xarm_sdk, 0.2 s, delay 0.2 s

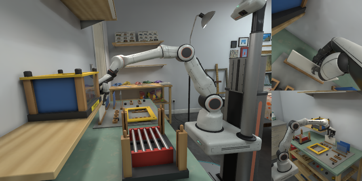R 769 -62 115, 0 0 -100, 100 -1 0, 0, tips 21 56 176, 33 76 178, 8 76 178, -14 58 85, -30 57 76. Base. Camera 599 813 342, -7 -98 -18, -100 8 -5
arm.set_servo_cartesian([769.5, -62.0, 115.0, 180.0, -0.1, 89.5])
arm.set_gripper_position(0)
arm.move_thumb(21.0, 56.0, 175.9)
arm.move_index(33.1, 75.9, 177.9)
arm.move_middle(8.1, 76.2, 177.7)
arm.move_ring(-13.7, 57.8, 84.5)
arm.move_little(-29.8, 57.5, 76.4)
base.move(0.0, 0.0, 0.0)

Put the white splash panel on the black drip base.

arm.set_servo_cartesian([769.5, -61.7, 118.0, 180.0, 0.0, 89.5])
arm.move_thumb(23.3, 73.8, 169.4)
arm.move_index(31.3, 67.3, 174.8)
arm.move_middle(7.9, 67.5, 173.9)
arm.move_ring(-13.7, 58.8, 80.5)
arm.move_little(-29.8, 58.5, 73.4)
base.move(-0.1, 0.0, 0.0)
